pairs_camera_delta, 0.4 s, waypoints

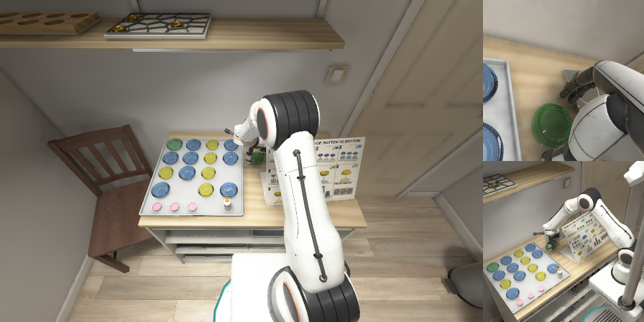R 83 -32 1052, 0 63 78, 64 -60 48, 104, tips 21 4 177, 33 129 178, 9 129 178, -14 57 94, -30 55 84. Base. Head 0 50. Camera 828, 0 -64 -77

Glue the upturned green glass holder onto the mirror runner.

position x=+0 y=+8 z=+10 rotation rx=+0.1 ry=+0.0 rz=+0.0 index index_x=+0 index_y=+0 index_z=+0 middle middle_x=+0 middle_y=+0 middle_z=+0 ring ring_x=+0 ring_y=+0 ring_z=-1 little little_x=+0 little_y=+0 little_z=+0 | base forward=+0 left=+0 turn_left=+0.0
